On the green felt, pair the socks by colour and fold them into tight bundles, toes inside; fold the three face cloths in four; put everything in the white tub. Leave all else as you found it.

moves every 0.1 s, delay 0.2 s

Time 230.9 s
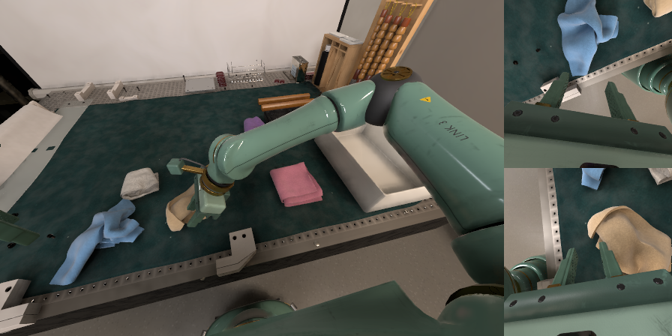C550 R459602294445581481473504596036e556536319 L395575275499600501590501457060e362537213

R498502502489512499500
R498503502489511499500
R497504501490510499500
R497504500491510500496
R497504500492509500500
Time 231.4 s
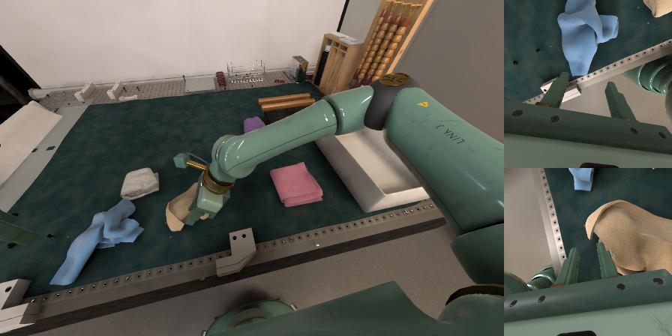C550 R458603295442578477491522597029e558539319 L395575275499600501590501457060e362537214

R497505500492507499500
R497505500493506499500
R497505500495505500500
R497505499497503500500
R496505499498502500503
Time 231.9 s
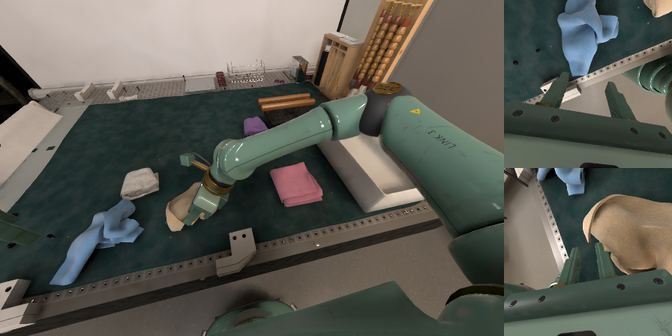C550 R456606295440576475503534594025e557542319 L395575275499600501590501457060e362537213

R496505499499501500503
R496506498500500500496
R496506498
R495506497
R494507496
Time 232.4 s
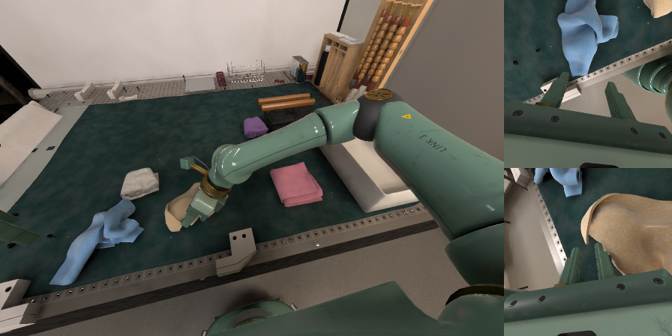C550 R454609294440575474505536593023e555545319 L395575275499600501590501457060e362537214

R494507496e491501499
R496504498
hold
hold
hold
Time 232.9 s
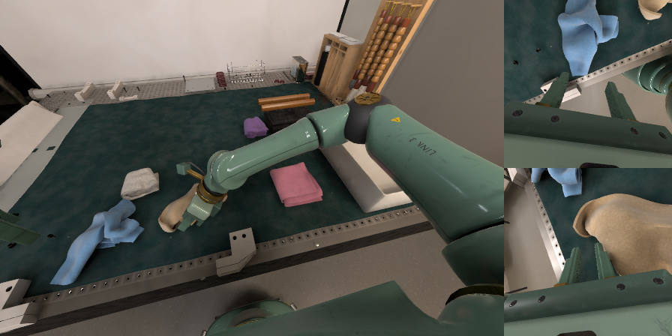C550 R451612293440575474505536593023e552546319 L395576275499600501590502457060e362537214

R506491502500500500504 L507500500500495500503
R511483503500500500503 L514500500500489500495
R515479505 L518501500500486500500
R515480506 L518501500500486500500
R515481506 L517502501500487500500
R515482506500500500504 L516503502500487500495
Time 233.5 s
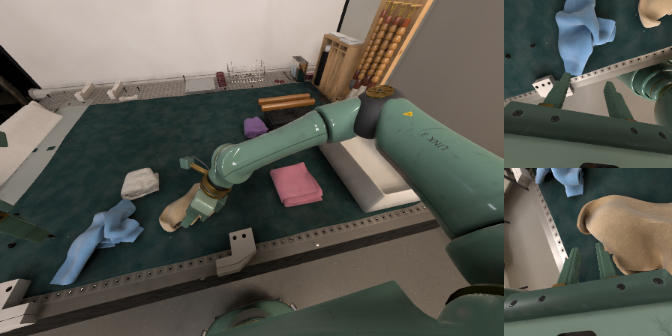C550 R456605295439575474505536593026e558541319 L401576275498600501596502472055e362537218

R514483506 L516503502500486500500
R514485506500500500504 L515503503500486500500
R515487507500500499500 L515504503500487500500
R515488508501499498500 L515504504500487500496
R514488508502499497500 L516503504501486500500
